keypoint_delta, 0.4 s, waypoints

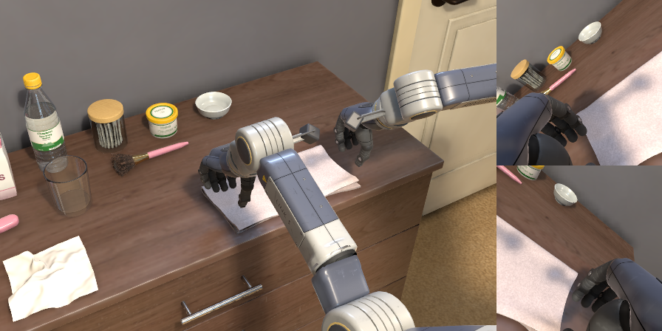R 204 749 945, -2 100 5, -47 -6 88, 34, tips 15 22 124, 21 71 125, 4 72 125, -12 72 122, -28 73 109. L -22 749 830, -3 100 5, 47 6 -88, 34, tips 15 -22 125, 21 -71 125, 4 -71 125, -12 -71 121, -28 -74 109. Camera 829, 0 64 77, 100 0 0

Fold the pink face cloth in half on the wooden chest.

R525452506501502501495499508t500500500i500500500m500500500r500500500l500500500 L488452471497502504496499504t500500500i500499500m500500500r500500500l500500500
